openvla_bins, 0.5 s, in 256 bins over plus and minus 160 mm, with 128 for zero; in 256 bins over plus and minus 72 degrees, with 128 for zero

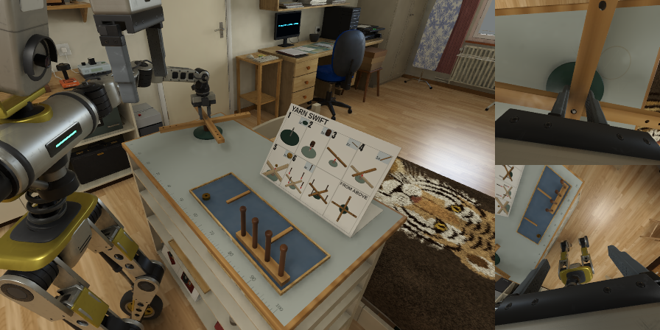R -154 -130 420, 0 82 57, -8 57 -82, 110. L -212 -238 1382, 1 82 57, 92 -22 31, 29. Base. Camera 661, 0 -82 -57

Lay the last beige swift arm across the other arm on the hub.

128 128 128 128 128 128 255 131 129 131 128 128 128 3 128 128 128
